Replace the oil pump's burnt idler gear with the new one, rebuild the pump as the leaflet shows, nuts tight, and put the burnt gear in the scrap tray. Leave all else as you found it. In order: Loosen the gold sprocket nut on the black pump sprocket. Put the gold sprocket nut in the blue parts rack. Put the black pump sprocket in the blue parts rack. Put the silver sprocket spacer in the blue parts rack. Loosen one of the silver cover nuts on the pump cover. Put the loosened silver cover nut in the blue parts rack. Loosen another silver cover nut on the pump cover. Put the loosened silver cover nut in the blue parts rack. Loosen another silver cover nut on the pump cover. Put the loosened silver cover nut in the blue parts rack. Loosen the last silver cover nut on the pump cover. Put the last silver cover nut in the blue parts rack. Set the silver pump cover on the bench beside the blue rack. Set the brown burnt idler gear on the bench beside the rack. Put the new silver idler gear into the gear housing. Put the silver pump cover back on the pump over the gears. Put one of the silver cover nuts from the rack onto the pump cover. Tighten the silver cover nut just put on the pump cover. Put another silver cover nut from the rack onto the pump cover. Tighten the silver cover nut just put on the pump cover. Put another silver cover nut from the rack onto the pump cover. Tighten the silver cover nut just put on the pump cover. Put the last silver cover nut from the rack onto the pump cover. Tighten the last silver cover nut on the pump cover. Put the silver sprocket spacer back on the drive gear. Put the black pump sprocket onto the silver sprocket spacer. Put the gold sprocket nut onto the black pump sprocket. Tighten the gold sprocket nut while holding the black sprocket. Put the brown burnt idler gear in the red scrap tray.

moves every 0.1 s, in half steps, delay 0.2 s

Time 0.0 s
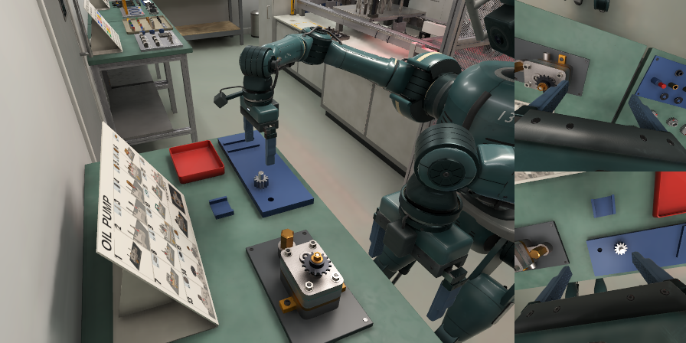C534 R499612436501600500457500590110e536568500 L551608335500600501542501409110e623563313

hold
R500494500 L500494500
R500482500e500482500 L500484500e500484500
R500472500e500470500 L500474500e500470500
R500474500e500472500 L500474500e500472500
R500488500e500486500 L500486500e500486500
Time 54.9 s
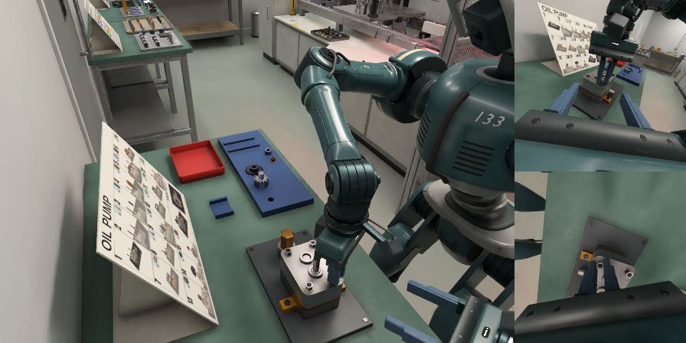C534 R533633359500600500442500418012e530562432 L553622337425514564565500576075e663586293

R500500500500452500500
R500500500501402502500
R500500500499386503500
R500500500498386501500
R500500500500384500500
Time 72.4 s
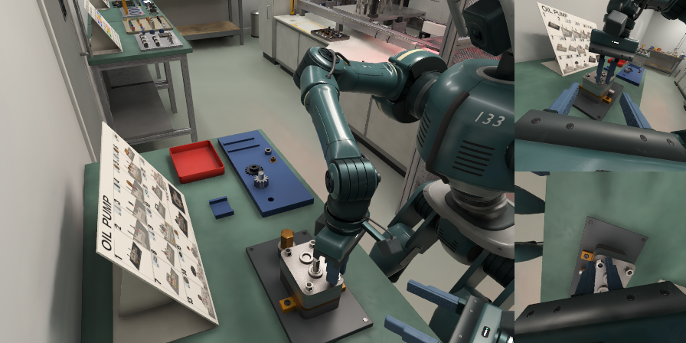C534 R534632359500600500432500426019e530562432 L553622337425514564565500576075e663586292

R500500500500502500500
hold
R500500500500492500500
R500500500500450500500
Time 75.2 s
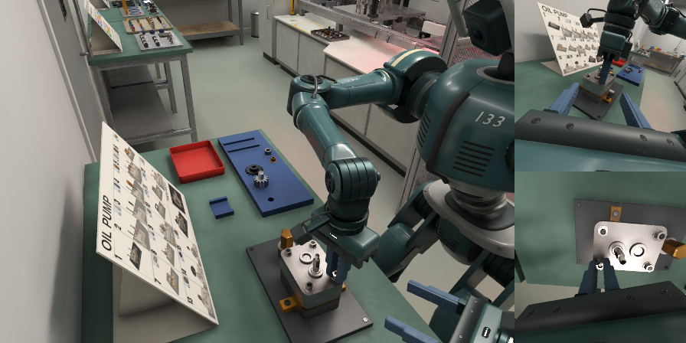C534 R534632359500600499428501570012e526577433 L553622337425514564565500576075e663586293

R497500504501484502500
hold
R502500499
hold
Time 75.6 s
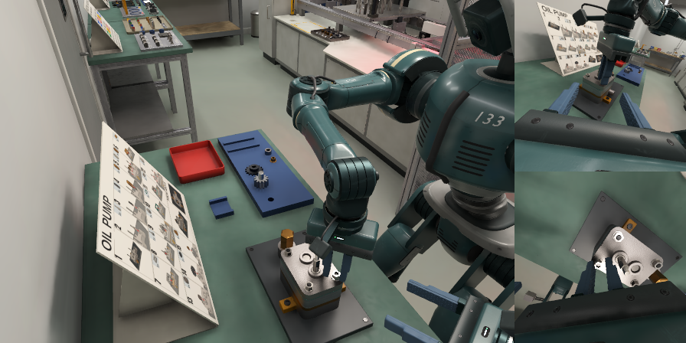C534 R533632359500600500407500536019e525578434 L553622337425514564565500576075e663586293

hold
R502500499501548497500
R502500499501596497500
R500500500500610500500
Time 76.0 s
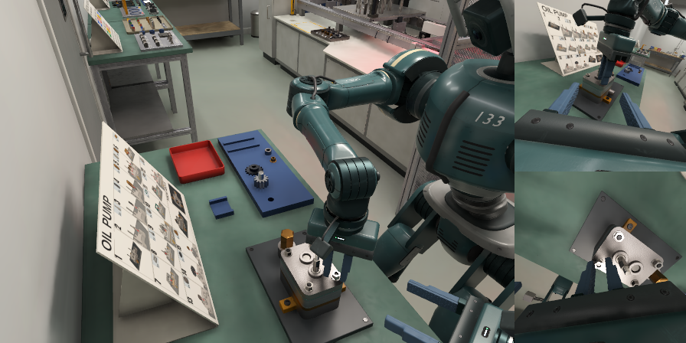C534 R533632359500600500409500541019e526578433 L553622337425514564565500576075e663586292

R500500500500612500500e501486502
R500500500500612500500
R500500500499612498500
R500500500499612498500
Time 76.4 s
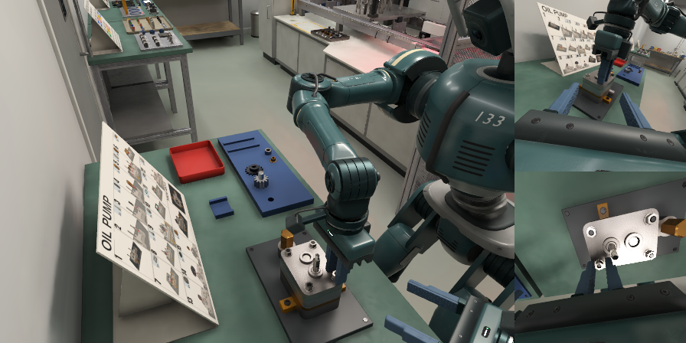C534 R533632359500600500471500596019e526576433 L553622337425514564565500576075e663586292

R500500500501612497500
R500500500501612497500
R500500500500612500500
R500498500500612500500
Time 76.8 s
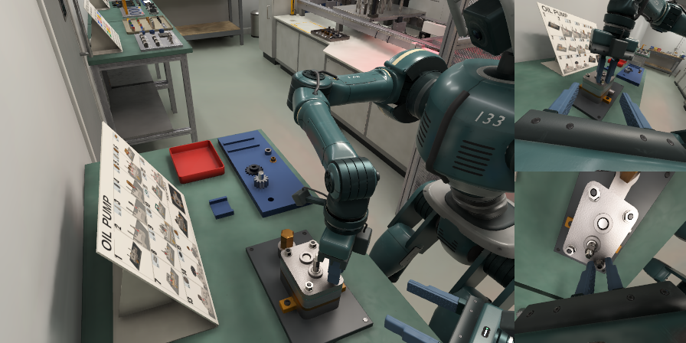C534 R534632359501600500553500585019e526574433 L553622337425514564565500576075e663586292

R500500500500610500500e504486498
R499500498501612497500
R501500497499612498500
R500500500500612500500
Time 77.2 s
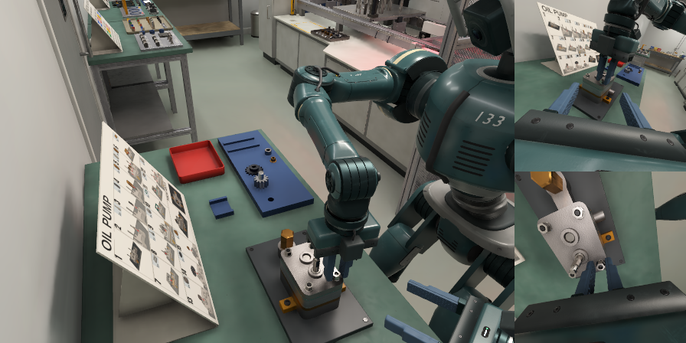C534 R534632359500600500599500514019e527572433 L553622337425514564565500576075e663586292

R501500502500612500500e505480497
R500500500499610498500
R500498500499610498500
R500500500501612497500
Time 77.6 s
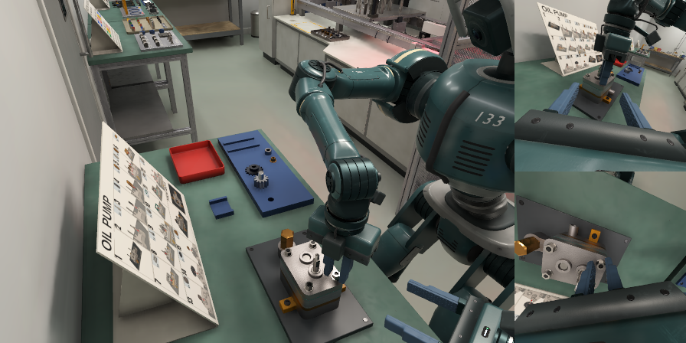C534 R534632359500600500575500434019e527569433 L553622337425514564565500576075e663586292

R500500500501612497500
R500500500502612499500
R502500499500612500500
R502500499500610500500e510478497
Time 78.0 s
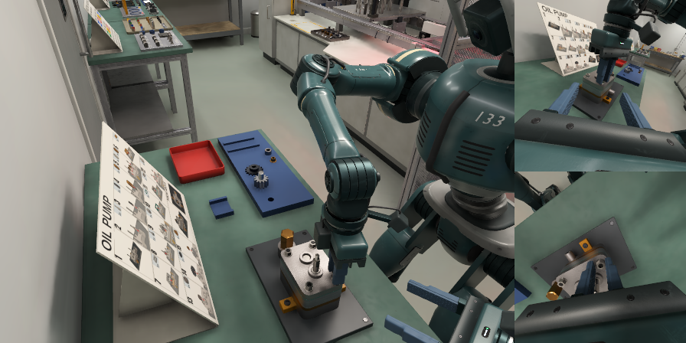C534 R533632359500600500499500400019e528566433 L553622337425514564565500576075e663586292

R500500500499604498500
R500498500499570498500
R500500500502532499487
hold
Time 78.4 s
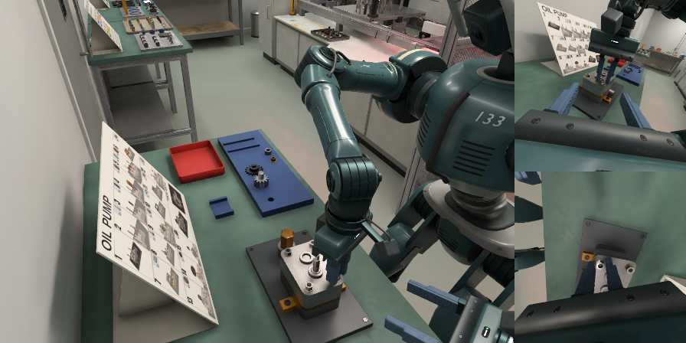C534 R534632359500600499428500431019e530562432 L553622337425514564565500576075e663586292

R500500500500502500500
hold
R500500500500492500500
R500500500500450500500
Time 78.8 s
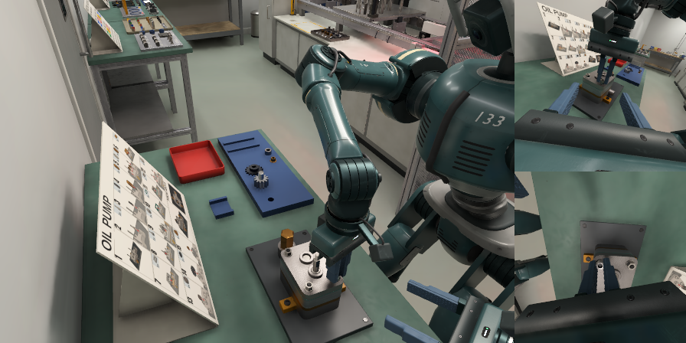C534 R533632359500600500422500437012e531561432 L553622337425514564565500576075e663586292

R500500500500406500500
R500500500498388501500
R500500500499384503500
R498500501499384503500
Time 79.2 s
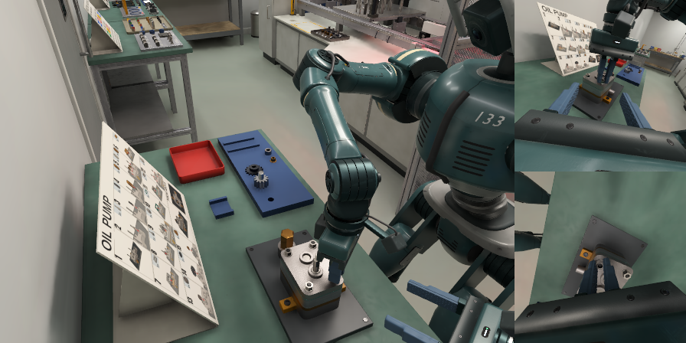C534 R533632359500600500460500408012e530563432 L553622337425514564565500576075e663586292

R498500501500386500500
R498500501500384500500
R499500503499382503500
R499500503499384503500
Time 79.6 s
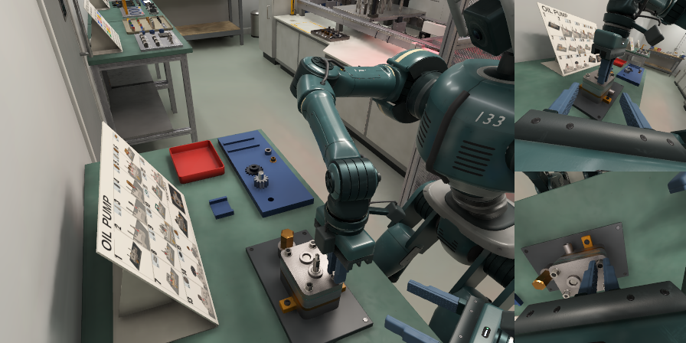C534 R534632359501600500546500411012e528567432 L553622337425514564565500576075e663586293

R499500503500386500500
R499500503500384500500
R499500503501384502500
R499500503501384502500
